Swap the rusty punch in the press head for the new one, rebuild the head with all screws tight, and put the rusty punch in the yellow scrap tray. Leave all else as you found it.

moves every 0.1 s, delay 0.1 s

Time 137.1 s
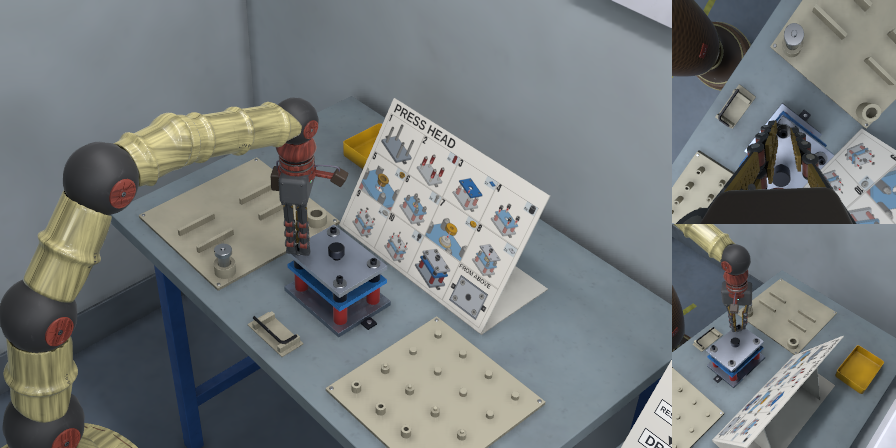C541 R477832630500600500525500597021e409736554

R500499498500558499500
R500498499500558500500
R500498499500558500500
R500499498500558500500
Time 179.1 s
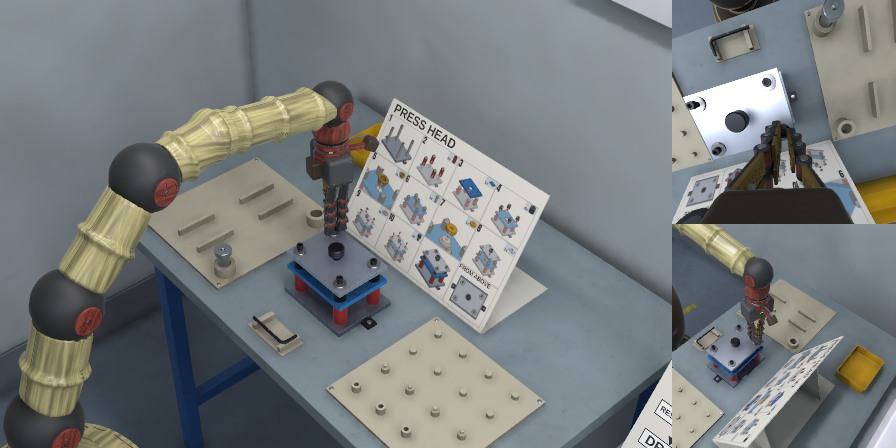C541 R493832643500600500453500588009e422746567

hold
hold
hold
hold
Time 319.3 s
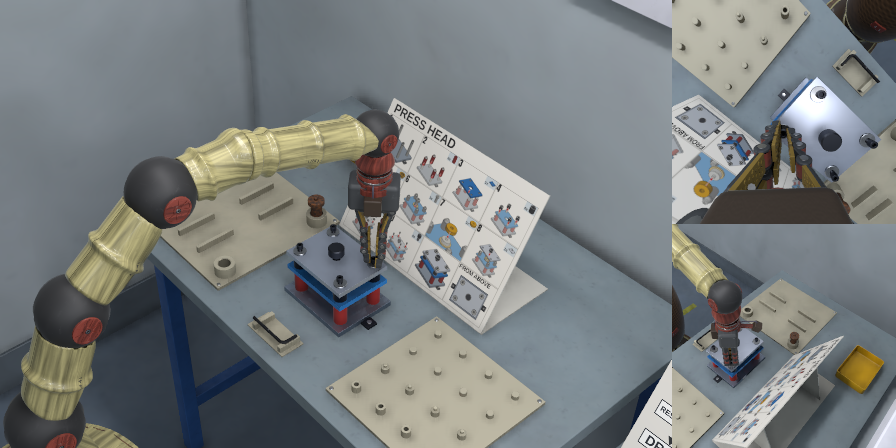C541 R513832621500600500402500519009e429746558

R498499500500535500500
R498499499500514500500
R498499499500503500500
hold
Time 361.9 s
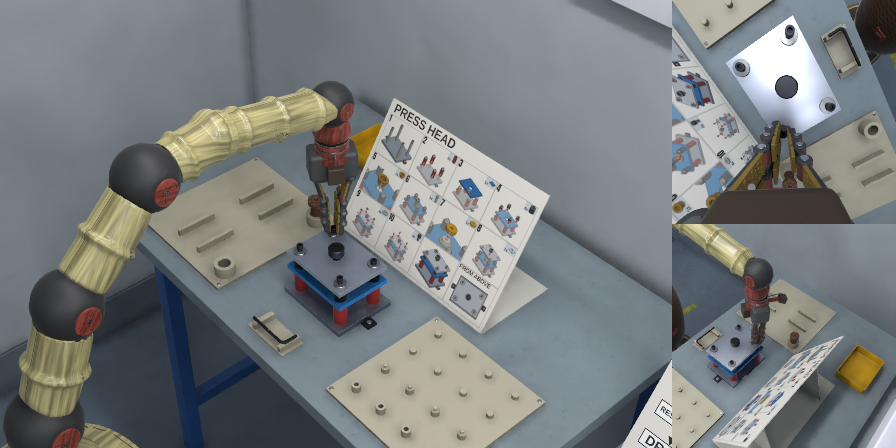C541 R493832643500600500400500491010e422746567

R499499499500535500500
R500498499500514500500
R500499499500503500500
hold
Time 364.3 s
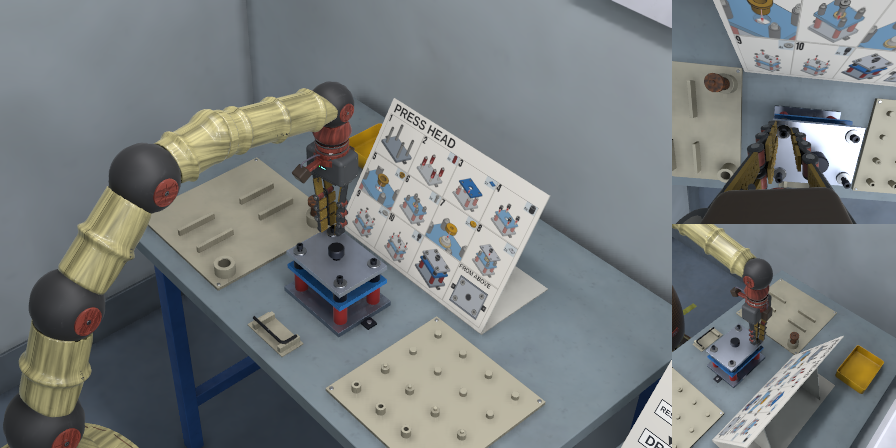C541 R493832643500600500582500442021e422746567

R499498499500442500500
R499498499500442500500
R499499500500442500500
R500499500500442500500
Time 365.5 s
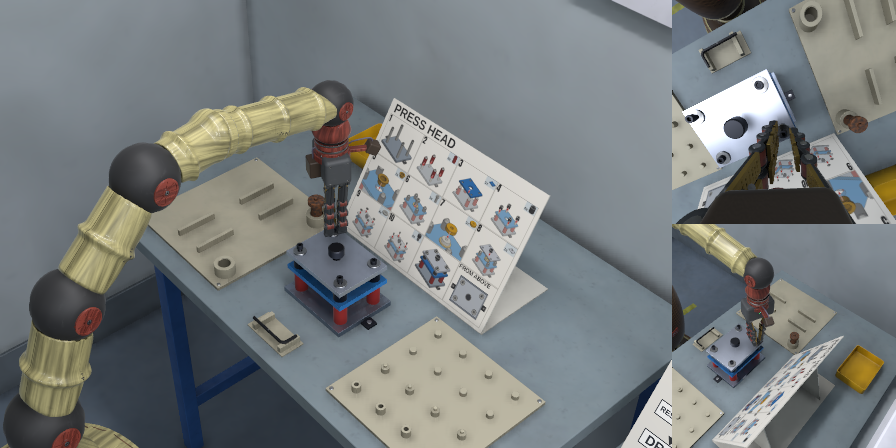C541 R493832643500600500460500592015e422746567

R500498499500498500496
hold
R500498499500500500496
R500498499500500500504
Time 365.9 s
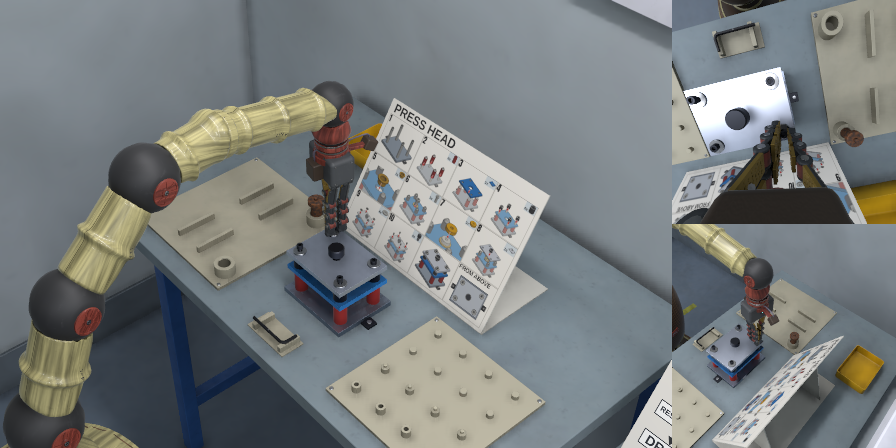C541 R493832643500600500450500587010e422746567

hold
hold
R500498499500525500500
R500498499500549500500
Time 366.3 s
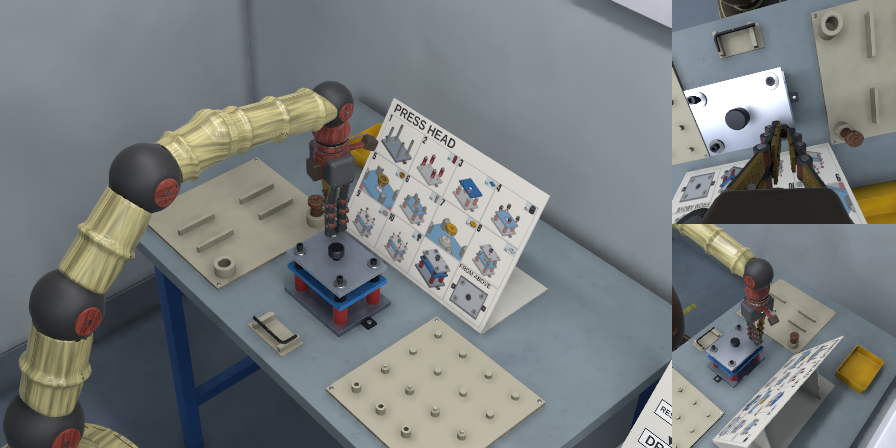C541 R493832643500600500450500587010e422746567

R500498498500557500500
R500498498500557500500
R500498498500558500500
R500498498500558500500
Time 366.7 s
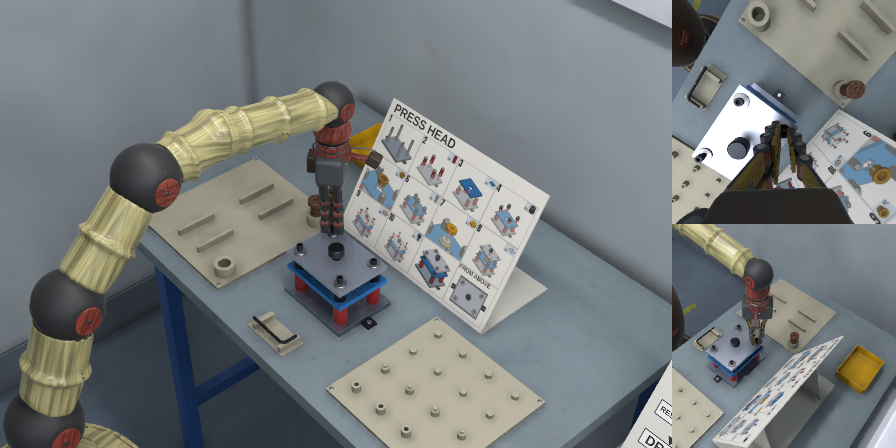C541 R493832643500600500526500597010e423746567

R499498498499558500500
R499498498499558500500
R499498498500558500500
R499498498500558500500
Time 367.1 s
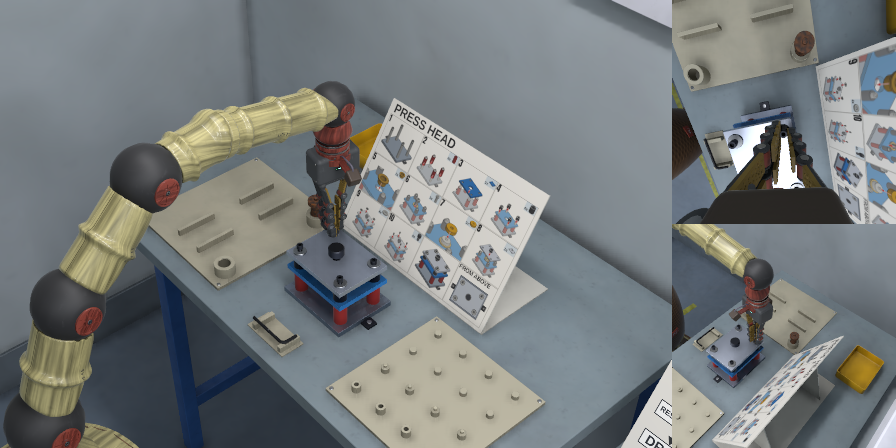C541 R494832643500600500591500542010e422746567

R499498498500558500500
R499498498500558500500
R499498498500558500500
R499498498500558500500
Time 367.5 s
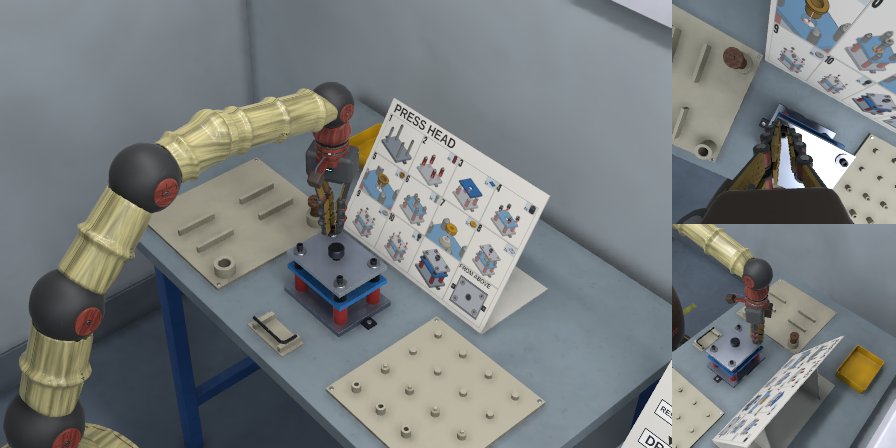C541 R493832643500600501590500457010e422746566

R499498499500558501500
R499498499500557501500
R499498499500557500500
R499498499500558500500
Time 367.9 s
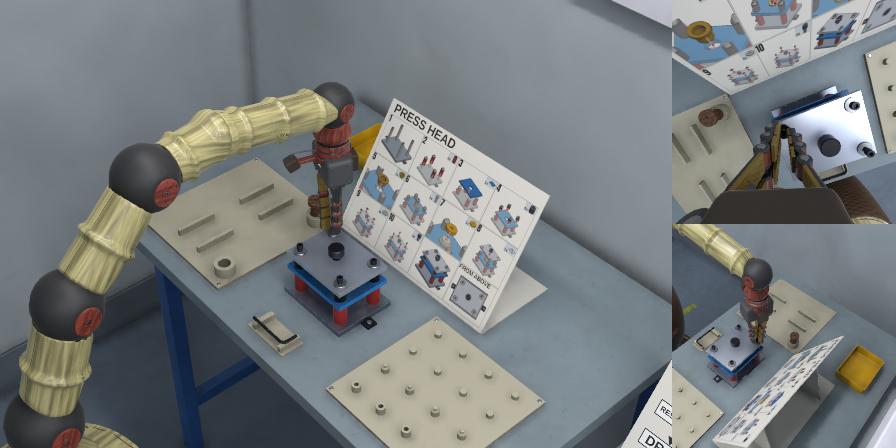C541 R493832643500600500526500403010e422746566

R499498499500558500500
R499498499500558500500
R499498499500558500500
R499498499500558500500
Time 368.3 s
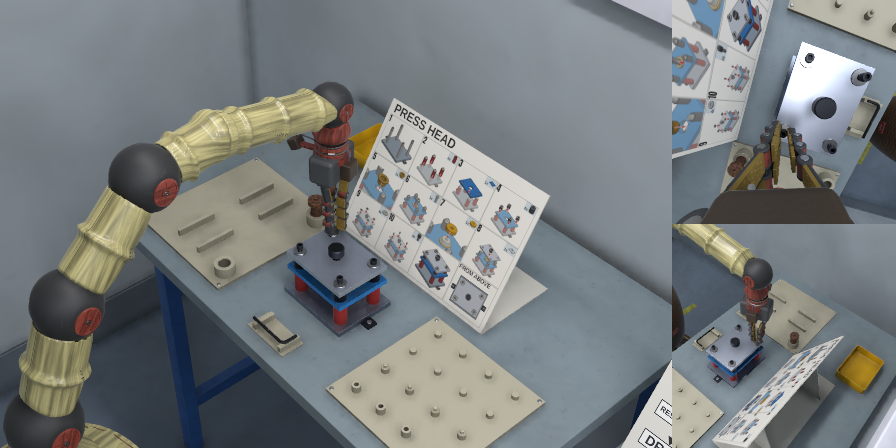C541 R493832643500600500443500418010e422746566

R500498499500558500500
R500498499500558500500
R500498499500558500500
R500498499500554500511
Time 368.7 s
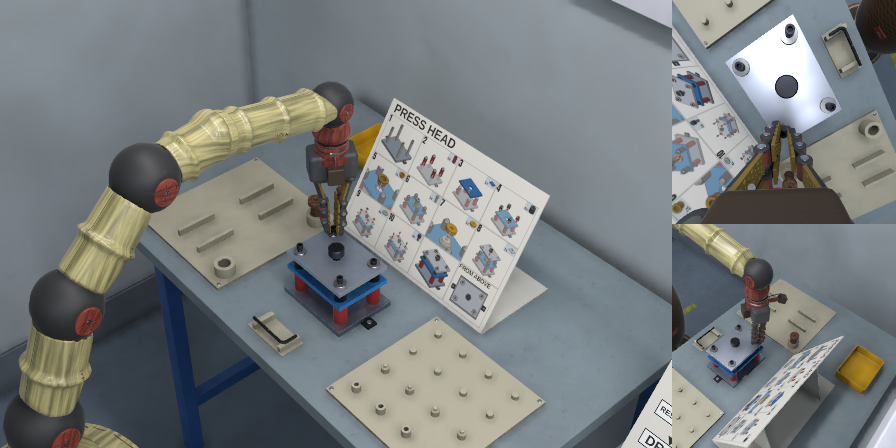C541 R493833643500600500400500491010e422746567

R500498498500535500500
R499498498500514500500
hold
hold
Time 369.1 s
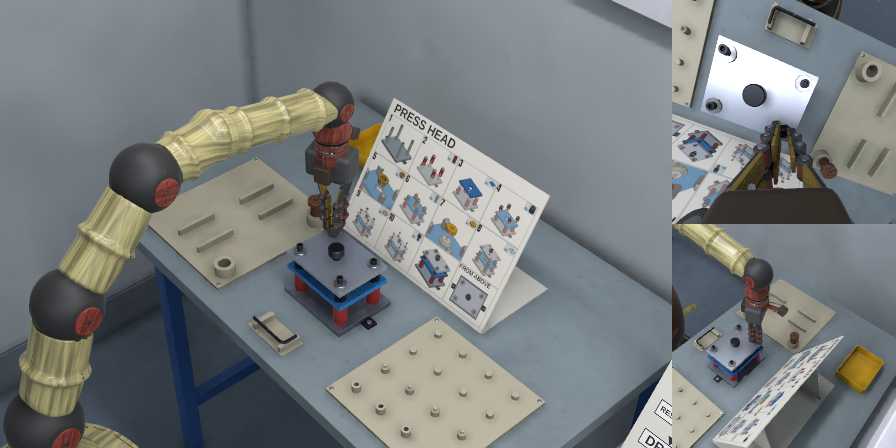C541 R493833643500600500410500543010e422746567

R500499499500500500500
hold
hold
hold
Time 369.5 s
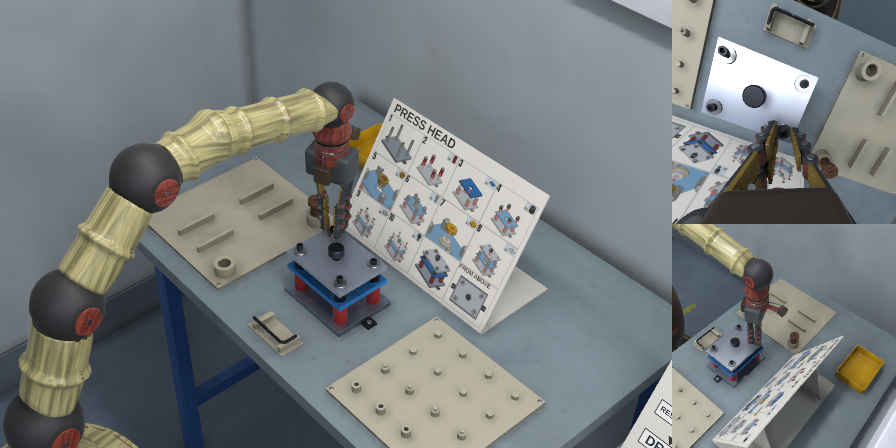C541 R493833643500600500410500544021e422746567

hold
hold
R499498499500476500500
R499498499500451500500
R499499498500442500500
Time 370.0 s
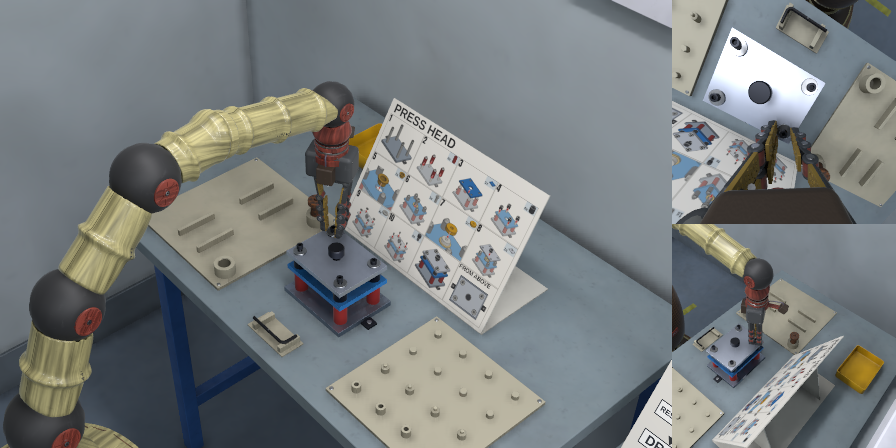C541 R493832643500600500402500520021e422746567

R500499498500442500500
R500498498500442500500
R500498499501442500500
R500498499501442500500
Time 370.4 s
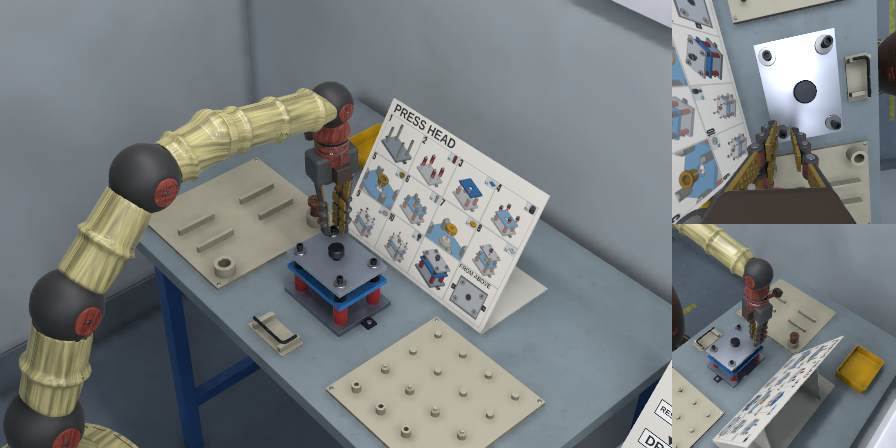C541 R493832643500600500422500438021e422746567

R500498498500442500500
R500499499500442500500
R500499499500442500500
R500499499500442500500
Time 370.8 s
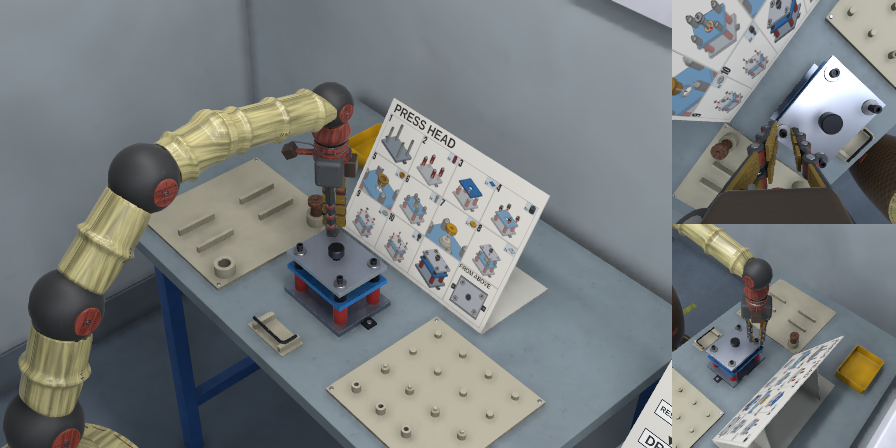C541 R493833643500600500497500400021e422746566

R500498499500442500500
R500498499500442500500
R500498499500442500500
R500499499500442500500
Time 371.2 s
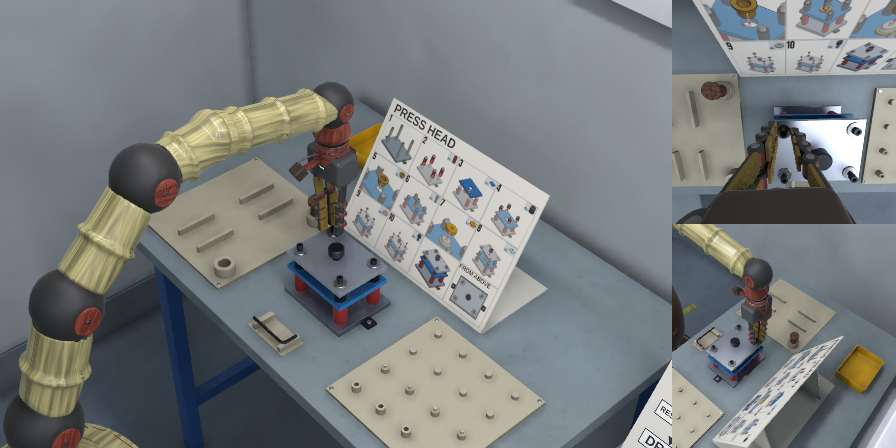C541 R493833643500600500575500434021e422746567

R500499499500442500500
R500498499500442500500
R499498499500442500500
R499498499500442500500
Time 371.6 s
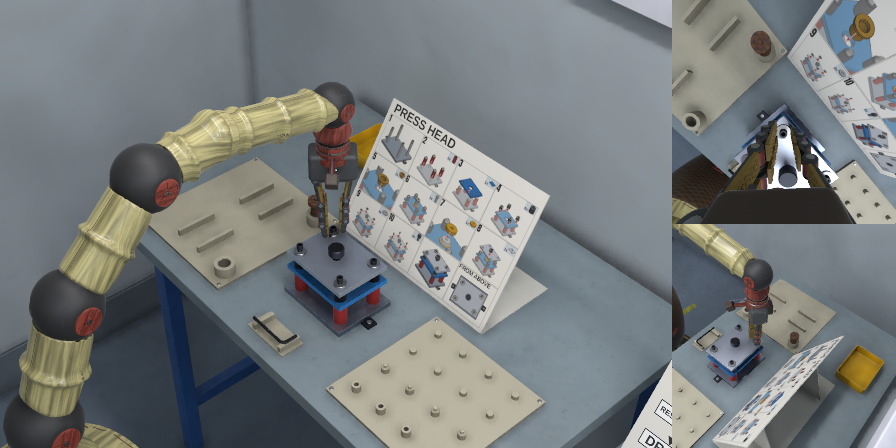C541 R494833643500600500599500515021e423746567

R499498500500442500500
R499498500500442500500
R499499499500442500500
R499499499500442500500
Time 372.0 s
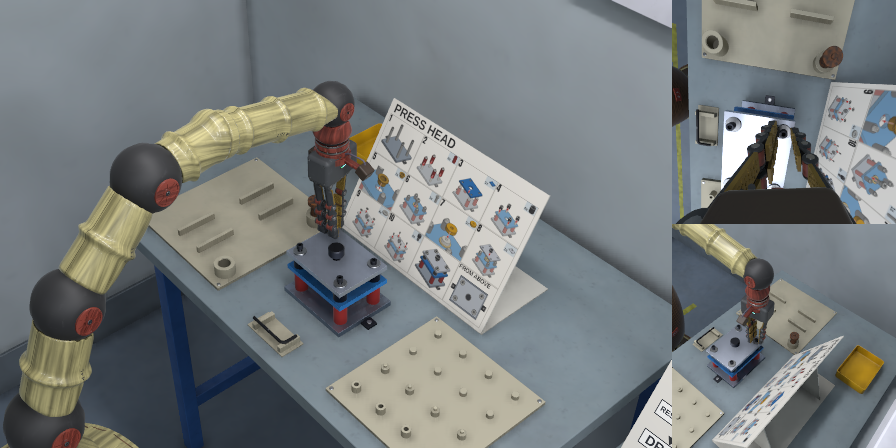C541 R493833643500600500552500585021e423746567

R499498499500442500487
R499498499501442500500
R499498498501446500500
R500498498500466500500
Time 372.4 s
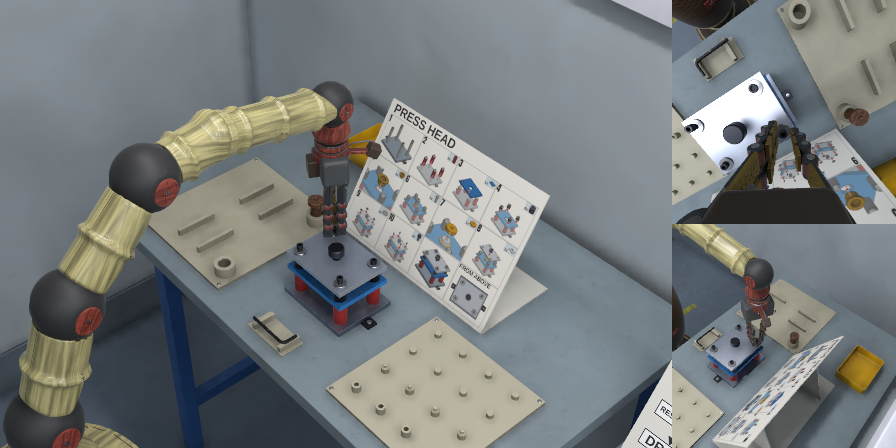C541 R493833643500600500469500595021e422746567

R500498499500487500500
hold
hold
R499499499500501500497
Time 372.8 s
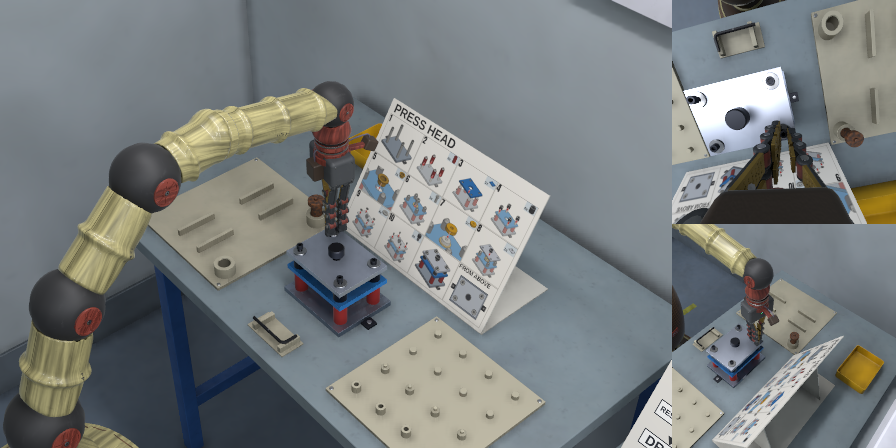C541 R493832643500600500450500587010e422746567

hold
hold
R500499499500524500500
R500499499500548500500
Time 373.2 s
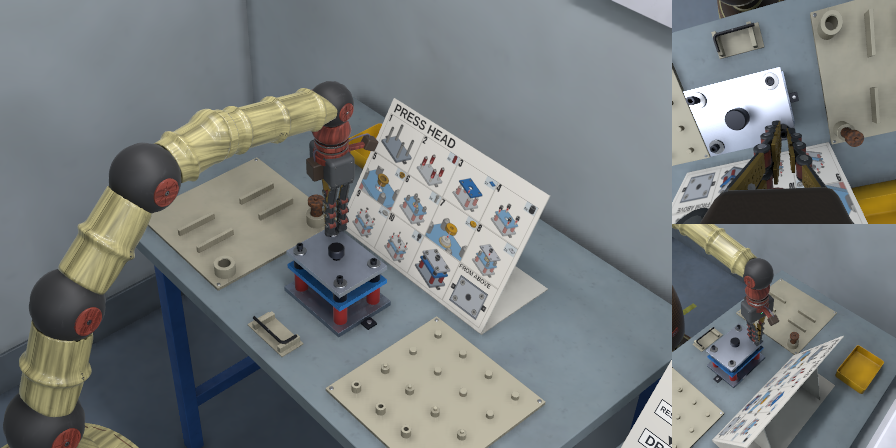C541 R493832643500600500454500589009e422746567

R500499498500557500500
R500499498500558500500
R500499498500558500500
R500499498500558500500
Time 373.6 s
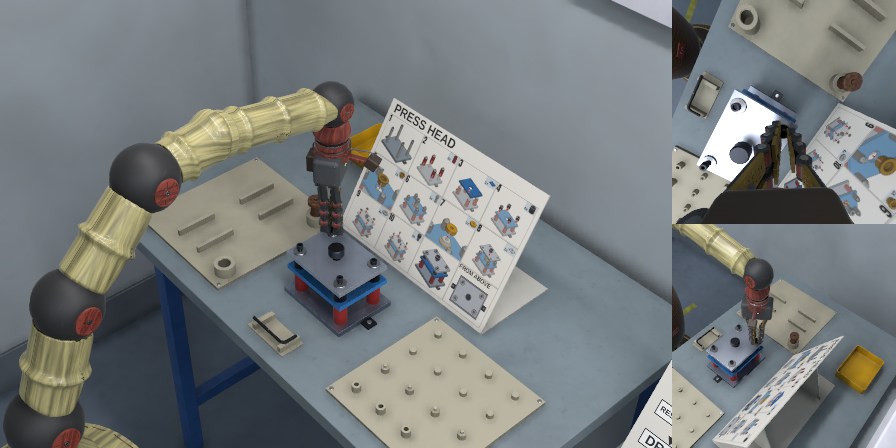C541 R493833643500600500537500593009e422746567

R499499498500558500500
R499499498500558500500
R499499498500558500500
R499499498500558500500
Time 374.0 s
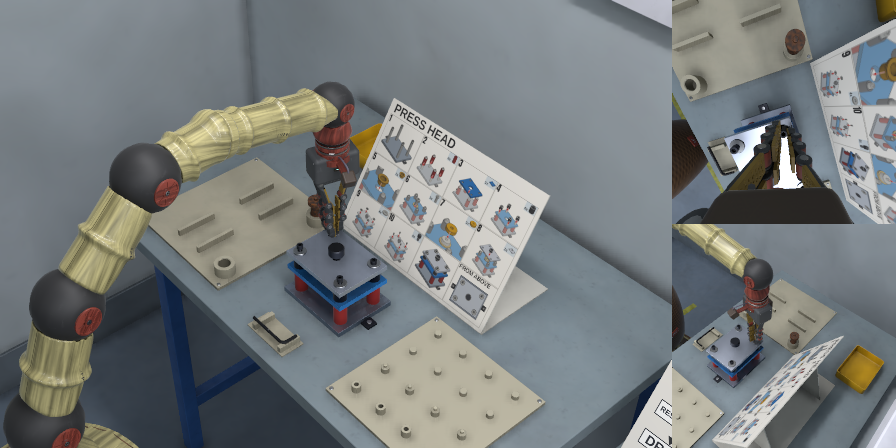C541 R493833643500600500595500532009e422746567

R499499498500558500500
R499499498500558500500
R499499498500558500500
R499499498500558500500
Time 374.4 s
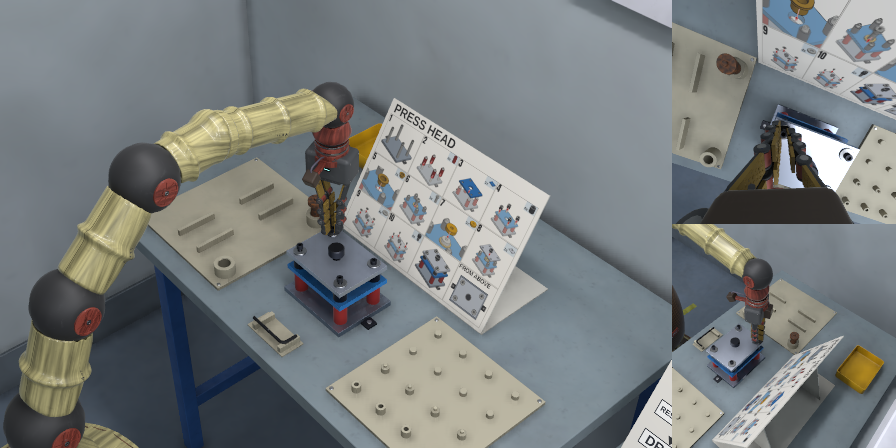C541 R493833643501600500585500448009e422746566

R499499498500558500500
R499499498500558500500
R499499499500558500500
R499499499500558500500
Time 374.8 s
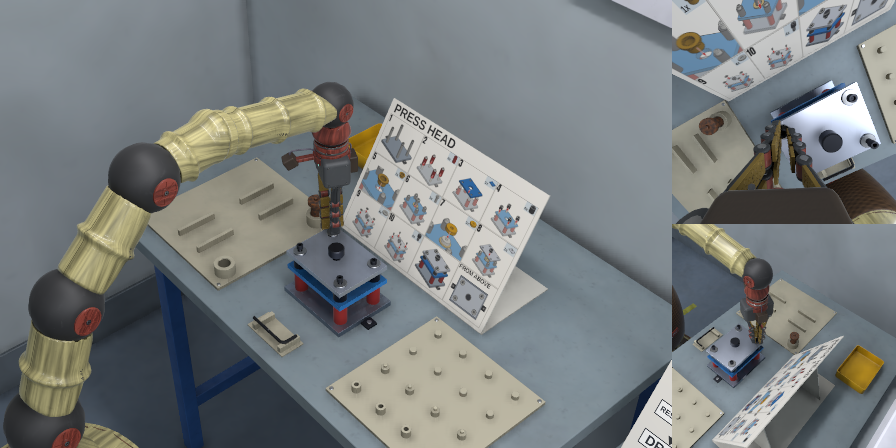C541 R493833643501600500515500401009e422746566

R499499499500557500500
R499499499500557500500
R499499499500558500500
R499499499500558500500
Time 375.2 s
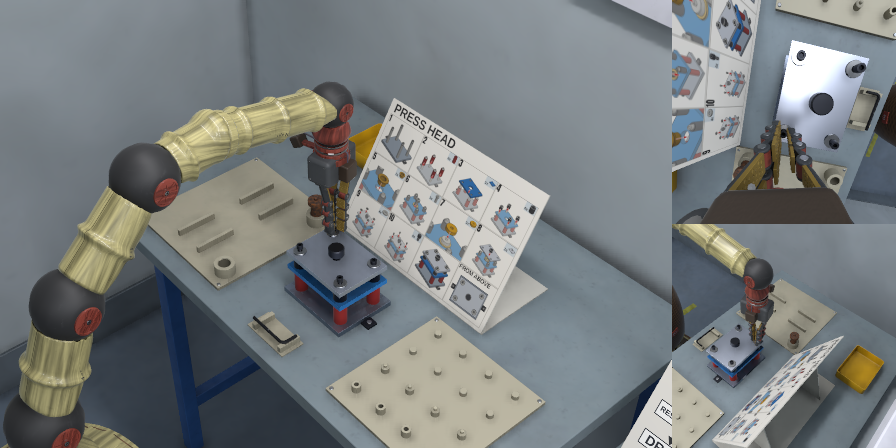C541 R493833643500600500435500424009e422746567

R499499499500558500500
R499499499500558500500
R499499499500558499500
R499499499500554499512
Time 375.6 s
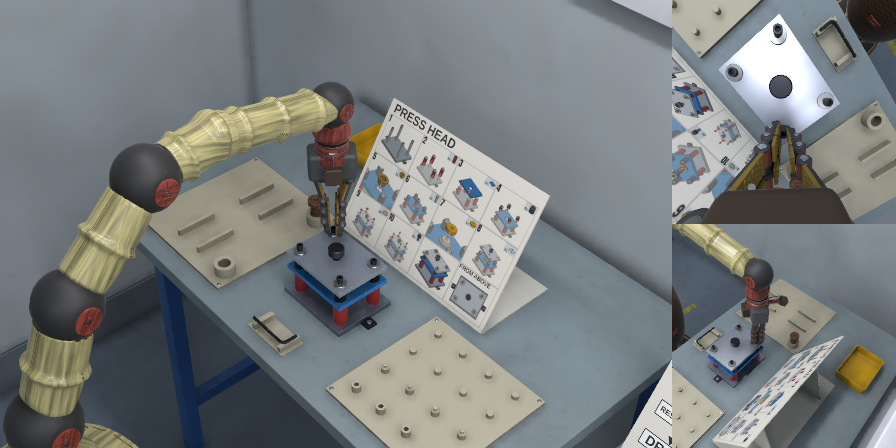C541 R493833643500600500400500502009e422746567

R499499499500535500500
R500499498500514500500
R499499498500503500500
hold
